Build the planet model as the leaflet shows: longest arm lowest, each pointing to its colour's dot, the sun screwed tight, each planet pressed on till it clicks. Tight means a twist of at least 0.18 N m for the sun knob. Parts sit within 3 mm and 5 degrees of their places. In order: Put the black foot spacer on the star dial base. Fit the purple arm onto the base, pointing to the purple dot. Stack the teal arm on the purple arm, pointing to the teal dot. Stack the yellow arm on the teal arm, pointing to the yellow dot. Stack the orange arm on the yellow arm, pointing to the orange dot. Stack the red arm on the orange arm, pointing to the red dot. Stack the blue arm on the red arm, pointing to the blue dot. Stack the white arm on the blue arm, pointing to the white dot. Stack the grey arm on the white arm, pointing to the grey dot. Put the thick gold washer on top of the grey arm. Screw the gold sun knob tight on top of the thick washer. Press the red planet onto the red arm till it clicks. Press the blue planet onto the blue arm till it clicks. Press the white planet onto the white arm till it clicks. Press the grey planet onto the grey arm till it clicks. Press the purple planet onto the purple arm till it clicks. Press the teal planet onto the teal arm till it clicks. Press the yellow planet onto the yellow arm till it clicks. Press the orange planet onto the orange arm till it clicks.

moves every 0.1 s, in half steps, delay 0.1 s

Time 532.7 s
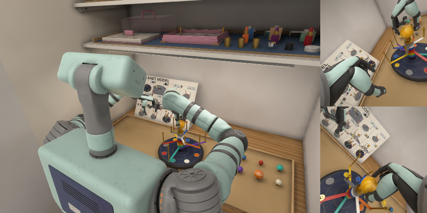C528 R517634454500600500553500585026t510512605i515564606m505537559e556610383 L479634486508599485411500454031t513491605i513431605m505464563e398627452

Rt504498500i497502500
Rt502496499i498505500
Rt499496500i501505500
Rt492498500i508503500
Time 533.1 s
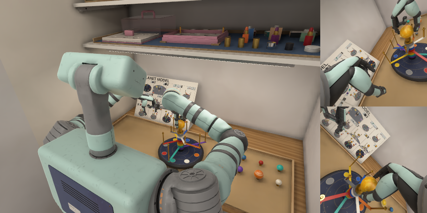C528 R517634454500600500553500585030t515510605i511567606m505537559e556610383 L479634486508599485411500454031t513491605i513431605m505464563e398627452

Rt484502500i515498500
Rt481506499i519494500
Rt486508499i514492500
Rt494509500i505491499
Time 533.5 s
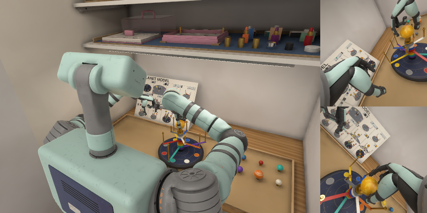C528 R517634454500600500553500585027t498511605i528565606m505537559e556610383 L479634486508599485411500454031t513491605i513431605m505464563e398627452

Rt502511501i497489499
Rt507512500i494489498
Rt508508501
Rt509507501i495493499
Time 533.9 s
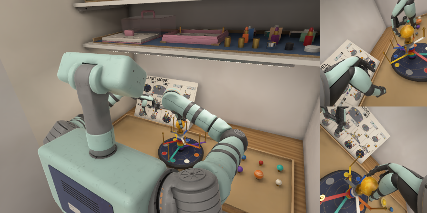C528 R517634454500600500553500585017t495518605i530558605m505537559e556610383 L479634486508599485411500454031t513491605i513431605m505464563e398627452

Ri494493499
Rt509506500i493494499
Rt510507499i493494498
Rt510507499i492494498
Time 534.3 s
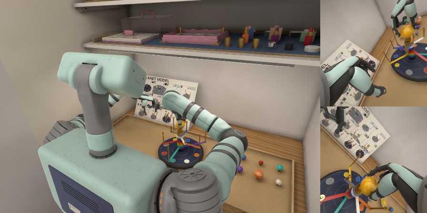C528 R517634454500600500553500585020t499516605i527560606m505537559e556610383 L479634486508599485411500454031t513491605i513431605m505464563e398627452

Rt511508499i493493498
Rt510508499i493493498
hold
Rt502499500i498502500
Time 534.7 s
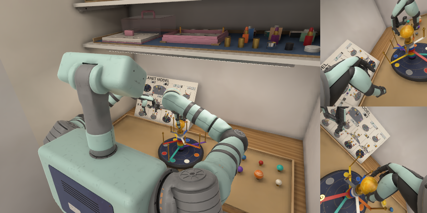C528 R517634454500600500553500585025t506513605i519563606m505537559e556610383 L479634486508599485411500454031t513491605i513431605m505464563e398627452

Rt500497500i501504500
Rt499496500i502505500
Rt496498500i504502500
Rt492501500i508499500
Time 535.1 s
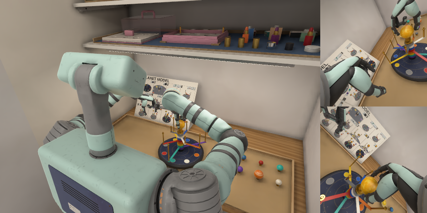C528 R517634454500600500553500585030t506510605i520567605m505537559e556610383 L479634486508599485411500454031t513491605i513431605m505464563e398627452

Rt488505500i511495500
Rt489506499i510494500
Rt495508500i505493500
Rt502510500i498491499
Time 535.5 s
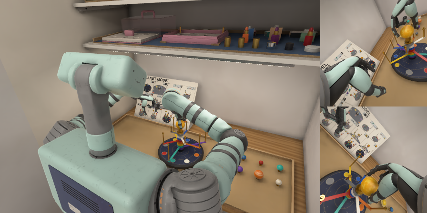C528 R517634454500600500553500585024t494513604i531563606m505537559e556610383 L479634486508599485411500454031t513491605i513431605m505464563e398627452

Rt507512501i494489499
Rt509508501i494491499
hold
hold
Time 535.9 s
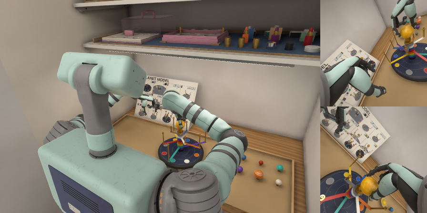C528 R517634454500600500553500585017t496518605i529558606m505537559e556610383 L479634486508599485411500454031t513491605i513431605m505464563e398627452

Ri495493498
Rt507507500
Rt507507500i495493498
hold
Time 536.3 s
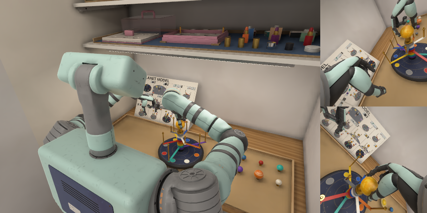C528 R517634454500600500553500585019t498517605i528559606m505537559e556610383 L479634486508599485411500454031t513491605i513431605m505464563e398627452

Rt508507500
Ri496493498
Rt505509500
Rt502505500i498496499
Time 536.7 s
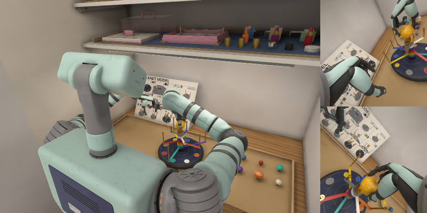C528 R517634454500600500553500585020t499516605i527560605m505537559e556610383 L479634486508599485411500454031t513491605i513431605m505464563e398627452

Rt498499500i501502500
Rt497497500i503504500
Rt501496500i500505500
Rt506494500i494506500
Rt512494500i488505500
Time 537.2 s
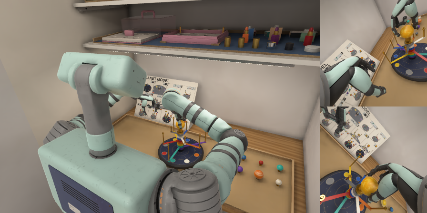C528 R517634454500600500553500585024t497513605i528563605m505537559e556610383 L479634486508599485411500454031t513491605i513431605m505464563e398627452

Rt514495500i487504500
Rt499501500i501500500
Rt503501500i497502500m500499503
Rt503500500i496501500m500499504
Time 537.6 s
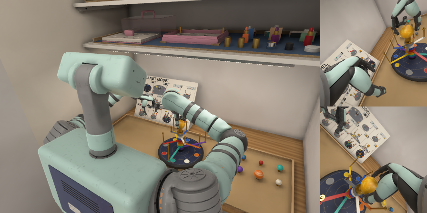C528 R517634454500600500553500585032t509508605i517569605m505537559e556610383 L479634486508599485411500454031t513491605i513431605m505464563e398627452

Rt506494500i493500500
Rt504500500i496496500
Rt502502500
Rt501502500i500495500
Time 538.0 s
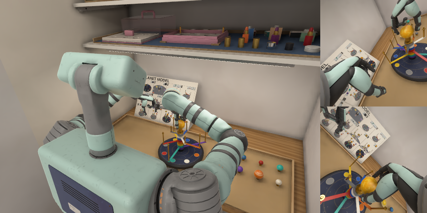C528 R517634454500600500553500585033t512506605i513568605m505536563e556610383 L479634486508599485411500454031t513491605i513431605m505464563e398627452

Rt500503500i500495500
Ri500494500
Ri500499500
Rt500499500i500498500
Rt501503499i501494499m500500499
Rt501508499i501489498m500500497
hold
Rt501508499i501489498m500500497
